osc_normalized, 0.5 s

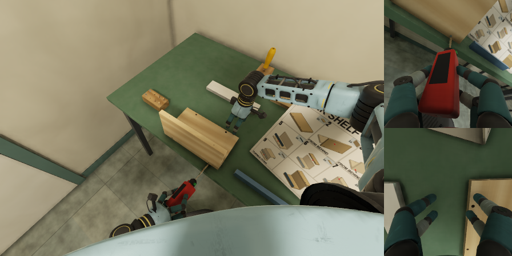R 474 -293 47, 0 -1 -100, -65 76 0, 66, tips 19 -28 131, 19 54 131, -19 44 131, -19 -28 131. L 221 -2 9, 41 -80 -44, -61 -60 52, 36, tips 20 20 127, 19 -32 132, -19 -23 130, -19 7 124. Base. Head -12 59. Camera 119 -15 668, 50 -11 -86, -21 -98 0

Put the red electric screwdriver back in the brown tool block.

[0.005, -0.005, 0.023, 0.000, 0.000, 0.000, 0.27, 0.000, 0.000, 0.000, 0.000, -0.119, 0.001, 0.000, -0.057, 0.001, 0.000, 0.000, 0.000, -0.118, 0.126, 0.159, 0.000, 0.000, 0.000, 0.64, -0.001, -0.006, -0.012, 0.000, -0.006, 0.007, 0.006, -0.015, 0.026, 0.000, 0.024, 0.036, 0.000, 0.000, 0.000, 0.000, 0.000]
